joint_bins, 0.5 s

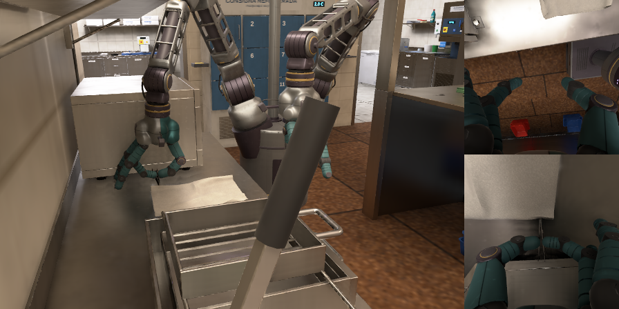R joints 10 12 -34 118 -22 41 62, 380 -612 26, -8 -8 -99, 3 -100 7, 4, tips 0 -18 208, 37 134 228, 0 14 210, -37 135 228. L joints -20 49 26 82 -37 71 49, 644 -197 132, 0 0 -100, -99 16 0, 100, tips 0 65 232, 37 -165 206, 0 -63 235, -37 -164 207. Torso joints 32. Camera 1651 -696 525, -91 26 -32, 28 96 -1

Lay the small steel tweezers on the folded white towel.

122 125 130 121 128 140 133 0 128 129 128 128 124 130 128 127 127 128 123 131 128 128 128 128 128 128 128 127 128 128 128 128 128 128 128 128 128 128 128 128 128
